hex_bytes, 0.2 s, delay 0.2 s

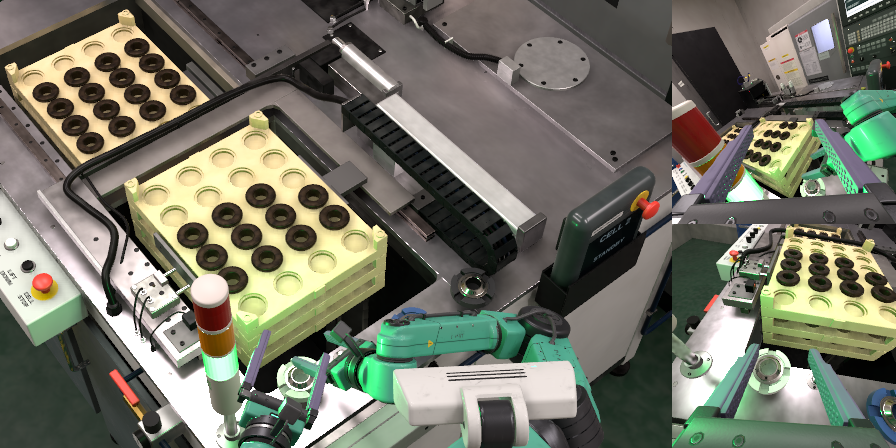R -32 1559 957, -54 60 60, 73 -2 68, 63. L -57 1315 804, 21 12 97, 92 31 -24, 80. Camera 1686, 0 79 62, 100 0 0

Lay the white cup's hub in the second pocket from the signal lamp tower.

7E37DA8127F97F280C366800800801800800800000
